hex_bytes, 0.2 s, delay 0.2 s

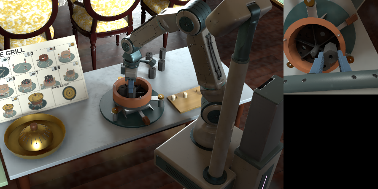R -11 1113 1407, 0 100 0, -7 0 -100, 31. Base. Camera 1259, 2 63 77, 100 -3 0

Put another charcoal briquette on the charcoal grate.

8027FB86080D807800C1D800800800
